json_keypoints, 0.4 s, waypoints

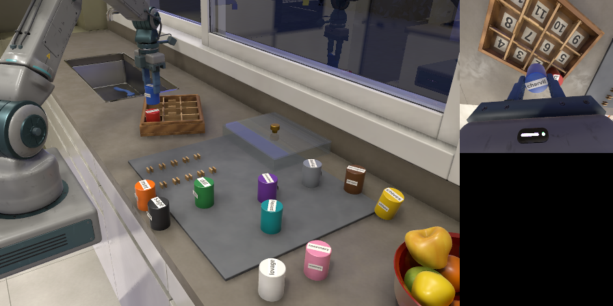R 522 377 130, 0 0 -100, 16 -99 0, 45. Base. Camera 12 -847 563, 49 74 -46, 83 -56 0
{"arm": {"points": [522.3, 377.0, 249.6, 517.2, 409.0, 129.6, 527.4, 344.9, 129.6]}, "base": [0.0, 0.0, 0.000]}

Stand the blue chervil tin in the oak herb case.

{"arm": {"points": [522.4, 376.0, 195.5, 518.0, 403.2, 75.5, 526.7, 348.6, 75.6]}}
